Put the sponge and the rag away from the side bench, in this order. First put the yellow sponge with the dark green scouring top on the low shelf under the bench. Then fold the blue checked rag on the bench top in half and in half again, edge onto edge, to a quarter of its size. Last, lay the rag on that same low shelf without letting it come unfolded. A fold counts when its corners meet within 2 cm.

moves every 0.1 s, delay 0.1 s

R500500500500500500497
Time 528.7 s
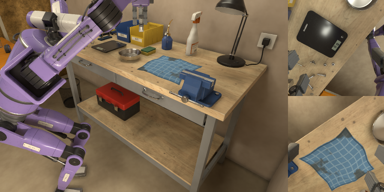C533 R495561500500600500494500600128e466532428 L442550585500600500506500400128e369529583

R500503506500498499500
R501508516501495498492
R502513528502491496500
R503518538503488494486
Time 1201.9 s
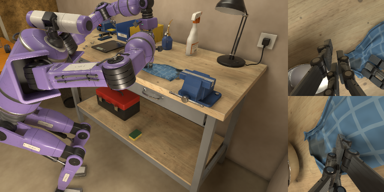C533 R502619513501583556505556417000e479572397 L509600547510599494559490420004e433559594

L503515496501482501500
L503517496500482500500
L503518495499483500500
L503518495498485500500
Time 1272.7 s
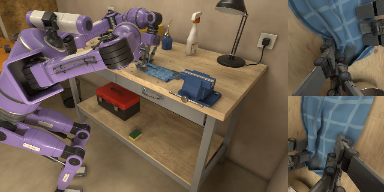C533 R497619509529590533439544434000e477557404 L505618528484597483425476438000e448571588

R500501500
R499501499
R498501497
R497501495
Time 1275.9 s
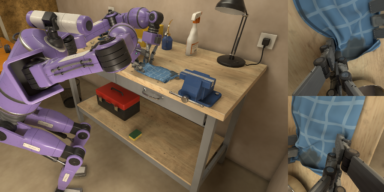C533 R492619503530590533439544434000e475557399 L505616529481596479427472438000e448571588

L505497506497500504500
L506499507497499503500
L506501508497499503500
L506501507497499503500
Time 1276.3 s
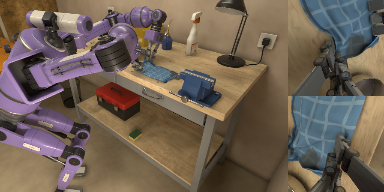C533 R492619503530590533439544434000e475557399 L507614532476594474429465439000e449572587

L505501505498500502500
L503501504498500502500
L502501502
hold
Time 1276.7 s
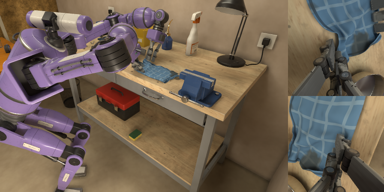C533 R492619503530590533439544434000e475557399 L509615535472591470431460440000e450573587

hold
hold
hold
hold
L500496500503498498508
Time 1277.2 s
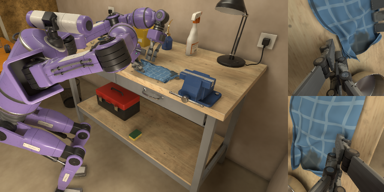C533 R492619503530590533439544434000e475557399 L509615535472591470431459440000e450573586

L499491499507496495518
L498487498510495492500
L498485497512494491531
L497483496513494491500
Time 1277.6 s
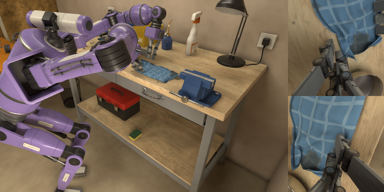C533 R492619503529590533439544434000e475557399 L508610534482596479432473432004e448570587

L495484493512494491532
L491491489508496495500e497490499
L489499487504498498506e497493500
L491506489
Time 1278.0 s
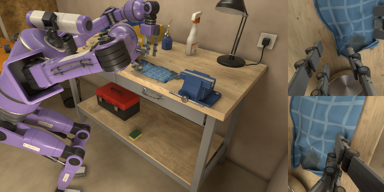C533 R492619503530590533439544434000e475557399 L505605530494600493436491424046e447565587

L493510492
L496513496
L500513499
L501513501
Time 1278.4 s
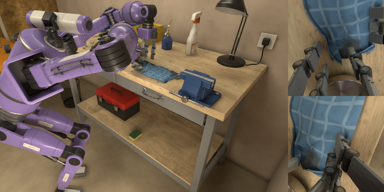C533 R492619503530590533439544434000e475557399 L503609527494600494436492424047e446565588

L500513501
L500510500
L500508500500500500492
L500505499
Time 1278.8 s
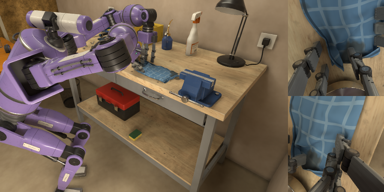C533 R492619503530590533439544434000e475557399 L503614527494600494436492424047e446567588

L500503499500500500476
L499502498
L498502498500500500475
L498502498
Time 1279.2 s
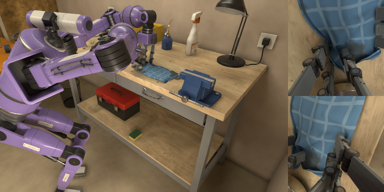C533 R492619503530590533439544434000e475557399 L502616527494600494436492424021e446568589

L499502498500500500484
L499502498
L499502498
hold
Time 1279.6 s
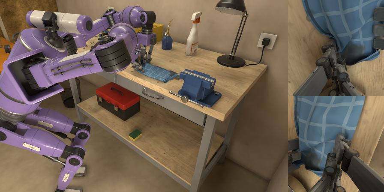C533 R492619503530590533439544434000e475557399 L501616526494600494436492424000e446568589

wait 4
R500500499
R499496499
R499490499
R499485499
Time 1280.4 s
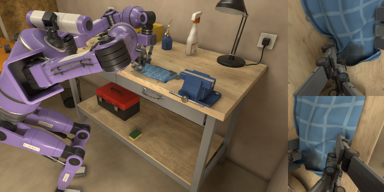C533 R492618503529590532439543434000e475557399 L501617526494600494436492424000e446568589

R498482498
R497481497
R497483497
R498487497 L500500500499500501500
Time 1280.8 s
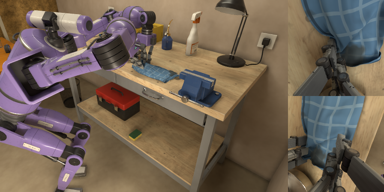C533 R491611502529590532439544434000e474554397 L501617526494600494436492424000e446568589

R499493499 L499498499497501503500
L498497498494502505500
L497498497493502506500
L495499495493501506500
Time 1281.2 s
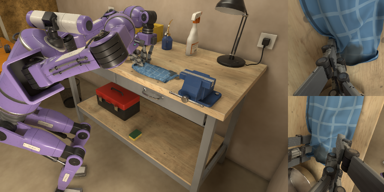C533 R491607501529590532439544434000e473552397 L501616525490599489435485425000e446569589

L495499493494501505500
L495499493494501505500
L495500495495501504500
R500500500 L496501497497500503500
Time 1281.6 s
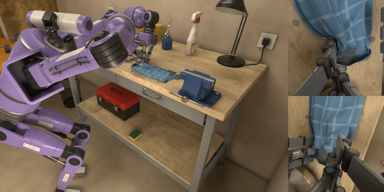C533 R491607501529590532439544434000e473552397 L499615523481596480436473428000e447570589

L498500498
hold
hold
hold
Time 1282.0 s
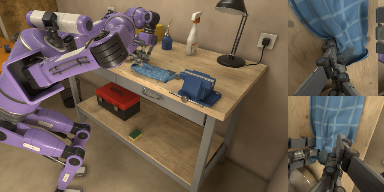C533 R491607501529590532439544434000e473552397 L498615522479595477436469429000e447571589

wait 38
R500501499
R498505498500500499500
R496509497501500499500
R495513497502500499500e499504493
R495516496502500498500e499504493
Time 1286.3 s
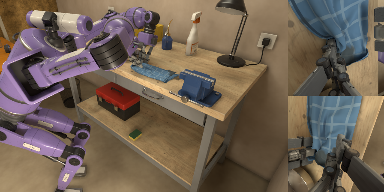C533 R489610500530589533440545434000e473553396 L498615522479595477437469429000e447571589

R497514497
R499510499
R500509500
R500509500
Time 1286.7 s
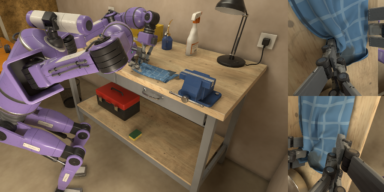C533 R488615499532588535440547435000e473555394 L498615522479595477437469429000e447571589

R500507500
R500505500
hold
hold
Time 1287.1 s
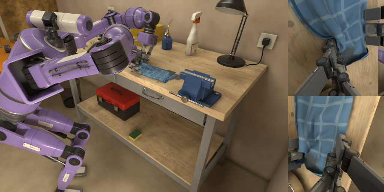C533 R488618499532588535440547435000e473557394 L498615522479595477436469429000e447571589

hold
L499500499499500500500
L498501498498500501500
L497501497498500502500
L497501496498500502500
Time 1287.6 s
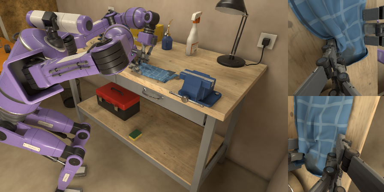C533 R488618499532588535440547435000e474557394 L497615521478595476437468430000e446571589

L497501496498500502500
L496501496498500502500
L497503497498500502500
L498504498
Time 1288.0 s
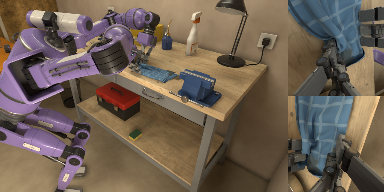C533 R488618499532588535440547435000e474557394 L496616520475593473438464431000e447572589

L499504499
hold
L500502500
hold
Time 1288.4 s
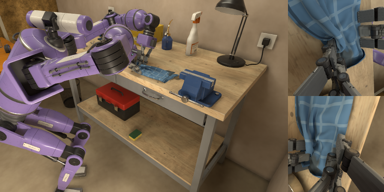C533 R488618499532588535440547435000e474557394 L495617519474593472438462431000e447572589

hold
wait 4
L500502500
L500503500
hold
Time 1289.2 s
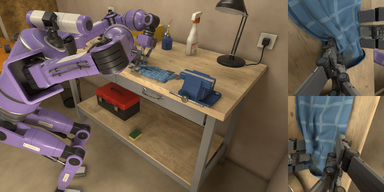C533 R488618499532588535440547435000e474557394 L495618519475593472438462431000e447573589

L500503501
hold
L500503500
hold
L500504500
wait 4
R500501500
R500502500
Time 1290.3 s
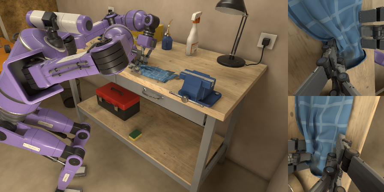C533 R488618499532588535440547435000e474557394 L495618519475593472438462431000e447573589

R500503500
R500503500
hold
R501503500 L500505500
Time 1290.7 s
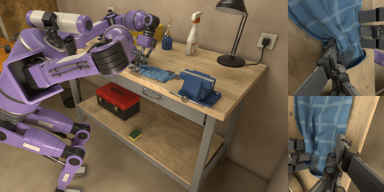C533 R488619499532588535440547435000e474557394 L495618519475593472438462431000e447573589

R501504500
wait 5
L501504501
L501502501
L501501501
L501500501
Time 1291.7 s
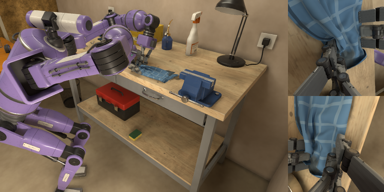C533 R488619499532588535441547435000e474557394 L495618519474593472438462431000e447573589

L501499501
L501498501500500500510
L502498502501500499508
L503498503503500497519
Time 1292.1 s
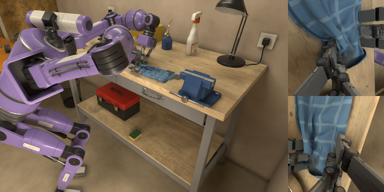C533 R488619499532588535441547435000e474557394 L495618519474593472438462431000e447573589

L503497503505500495500
L504496503506500495526
L503497503505500496500
L503499503504500497500
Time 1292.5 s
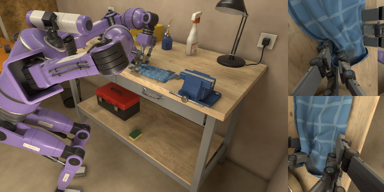C533 R488619499532588535441547435000e474557394 L497616521480596479436471429006e446571589

L502499502502500498500
hold
L501496501
L502491502501500499500
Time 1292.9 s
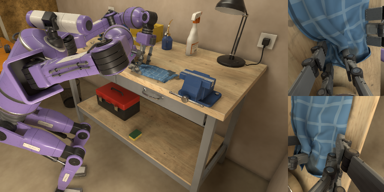C533 R488619499532588535441547435000e474557394 L497616522483597482435476428026e446570589

L503485502
L503482503501500499504
L503482504501500499500
L504482506501498499523
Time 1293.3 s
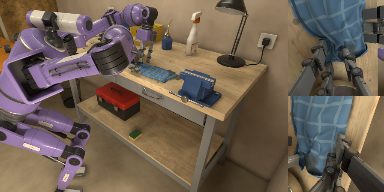C533 R488619499532588535441547435000e474557394 L498609523485597483435477428026e447569588

L506485509500496499500
L507487513499493499530
L508488516499491498500
L508490517499491498520
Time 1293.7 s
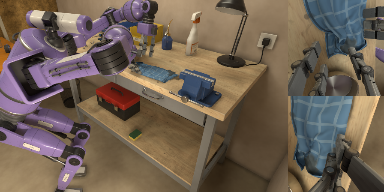C533 R488619499532588535441547435000e474557394 L500602527488598482439478424057e445567589

L506492514498493499500
L505494510499495499500
L503497505500497500500e495496502
L501500501500499500500
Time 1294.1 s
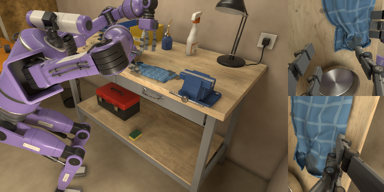C533 R488619499532588535441547435000e474557394 L503598533492597479448478418077e442566591

hold
hold
hold
L501500500
R501500500
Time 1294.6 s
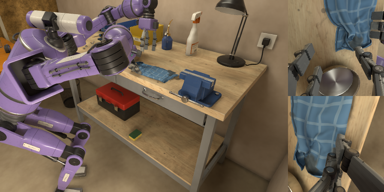C533 R488619499532588535441547435000e474557394 L503598533492597479448478417077e442565591

R501495500499500501500
R502487500499500502500 L500502499500501500489
R502479499499500502500 L500504498501503500500
R510478496498500502500 L500507496502505500470
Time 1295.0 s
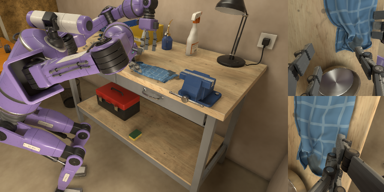C533 R489615499530589533440545434000e473556394 L503599533492597479447478418077e442565591

R523482494498500502500 L499510493502507499500
R536489491497500502500e499499498 L499512492502509499460
R544495488497500502500 L499511492503509499475
R547498486497500502500 L500511493503508499476
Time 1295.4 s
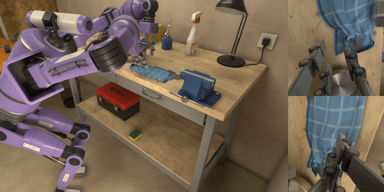C533 R500608496527591530438541433000e472554394 L503603530491598484438482424028e444566590

R547500486497500502500 L500512493503508500500
R546501488498500502500 L499512494502508500480
R544503488498500502500 L499511496502506499500
R534506491498501501500e505504509 L499510497501503499500
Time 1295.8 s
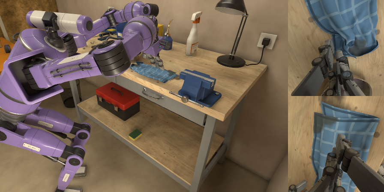C533 R521608490523594527437535431000e475558395 L503608527490599489429485431000e447567588

R518510496 L499510497
R507510499 L499511499500501500500
R502512500 L499511499
R502513501 L499510499
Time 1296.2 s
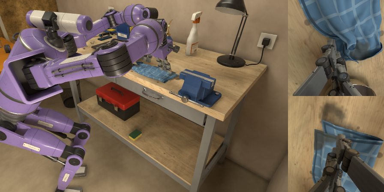C533 R529612488523594525436534431000e476561398 L502613526490599490427486433000e447569588

R501513501 L499510499
R501511501 L499509499
R501508501 L499507500
R500505500 L500505500
